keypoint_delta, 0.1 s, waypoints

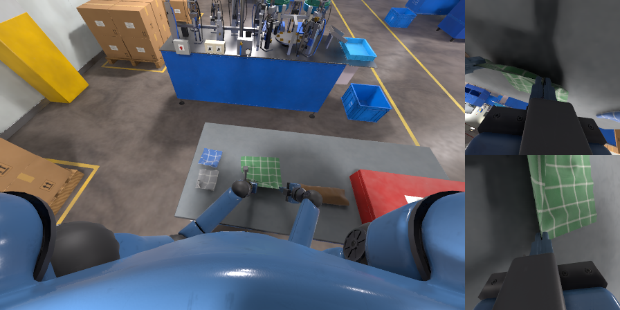R 278 843 299, -28 83 49, 12 -47 87, 2. L 109 828 320, 34 84 42, -92 22 32, 6. Base. Head 0 58. Camera 1682, 0 85 53, 100 0 0

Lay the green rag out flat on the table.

R501500500500497505499501497 L499500500465508510532494489 B500500500
